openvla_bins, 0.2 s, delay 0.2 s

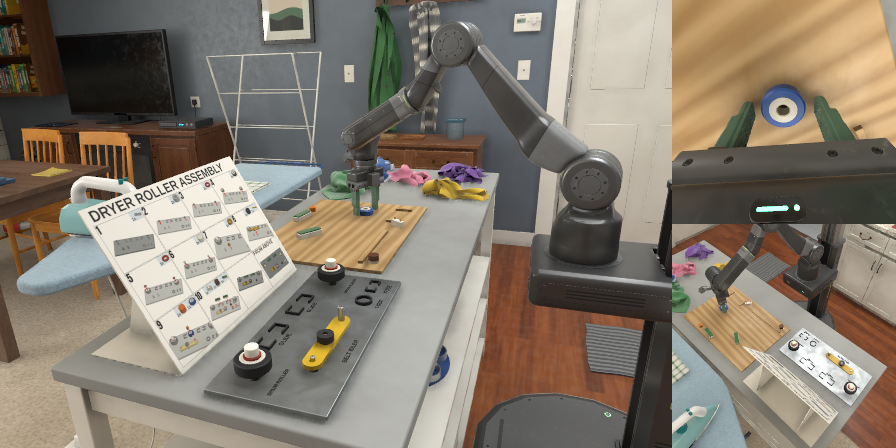R 90 -47 1514, 4 95 32, 76 -24 61, 66. Base. Camera 484, -4 -94 -33

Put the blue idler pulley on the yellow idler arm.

128 128 128 128 128 128 60 128 128 128
